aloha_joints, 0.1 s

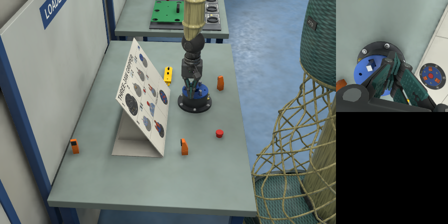R joints 122 -6 4 122 47 0 63, 560 -154 90, 0 0 -100, 98 -21 0, 0. Torso joints 830. Base. Camera 821 990 944, -11 -77 -63, -99 15 0
[2.132, -0.111, 0.076, 2.134, 0.819, 0.008, 1.100, 0.00, 0.830, 0.000, 0.000, 0.000]

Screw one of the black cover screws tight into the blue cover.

[2.131, -0.109, 0.076, 2.133, 0.818, 0.008, 1.099, 0.13, 0.830, 0.000, 0.000, 0.000]
